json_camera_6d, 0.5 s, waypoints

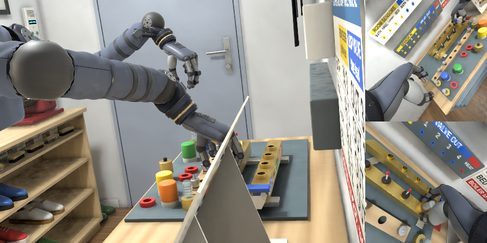R 83 102 995, 14 97 22, 97 -9 -23, 26, tips 15 27 124, 24 68 125, 7 68 125, -10 40 60, -21 40 54. L 6 -116 1411, 14 97 21, -79 -2 61, 31, tips 15 -23 124, 24 -70 125, 7 -70 125, -10 -40 66, -21 -39 60. Base. Camera 399, -14 -97 -21
{"right": {"position": [0.083, 0.102, 0.995], "rotation": [0.201, -0.246, 0.948, 0.970, -0.086, -0.228], "gripper": 0.026, "thumb": [0.015, 0.027, 0.124], "index": [0.024, 0.068, 0.125], "middle": [0.007, 0.068, 0.125], "ring": [-0.010, 0.040, 0.060], "little": [-0.021, 0.040, 0.054]}, "left": {"position": [0.006, -0.116, 1.411], "rotation": [-0.600, 0.250, -0.760, -0.788, -0.023, 0.615], "gripper": 0.031, "thumb": [0.015, -0.023, 0.124], "index": [0.024, -0.070, 0.125], "middle": [0.007, -0.070, 0.125], "ring": [-0.010, -0.040, 0.066], "little": [-0.021, -0.039, 0.060]}, "base": [0.000, 0.000, 0.000]}

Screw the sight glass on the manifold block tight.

{"right": {"position": [0.084, 0.102, 0.995], "rotation": [0.920, -0.204, 0.335, 0.367, 0.149, -0.918], "gripper": 0.010, "thumb": [0.017, 0.041, 0.121], "index": [0.023, 0.061, 0.124], "middle": [0.006, 0.061, 0.123], "ring": [-0.011, 0.042, 0.057], "little": [-0.021, 0.042, 0.051]}, "left": {"position": [0.007, -0.116, 1.412], "rotation": [-0.600, 0.249, -0.760, -0.788, -0.023, 0.615], "gripper": 0.031, "thumb": [0.015, -0.023, 0.124], "index": [0.024, -0.070, 0.125], "middle": [0.007, -0.070, 0.125], "ring": [-0.010, -0.040, 0.066], "little": [-0.021, -0.039, 0.060]}, "base": [0.000, 0.000, 0.000]}
